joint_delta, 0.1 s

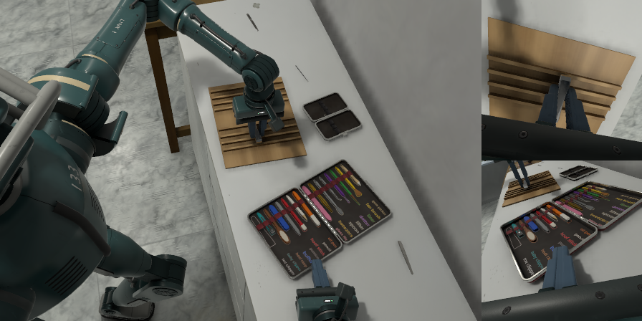R joints 63 7 -71 47 -52 64 -88, 536 100 816, -19 90 -40, 98 21 1, 0. L joints 110 85 -121 114 87 -79 -40, 364 414 827, 0 1 -100, -93 -37 0, 12. Torso joints 311. Base. Camera 422 -244 1747, -8 52 -85, 99 16 1

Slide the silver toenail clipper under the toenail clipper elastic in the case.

R499498497496497500499501 L506473524517529490560488 B500500500
